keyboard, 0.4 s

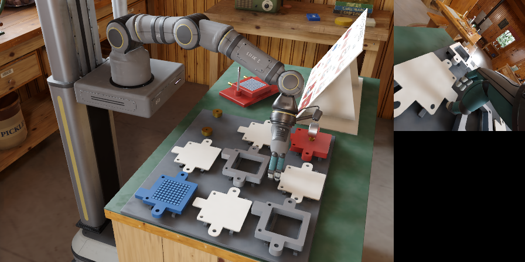R 200 622 764, -1 100 -1, -39 -2 -92, 40, tips 13 13 104, 17 65 105, 3 66 105. Base. Camera 657, 0 55 84, 100 1 0

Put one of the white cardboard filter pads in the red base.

> f10 w1 e1
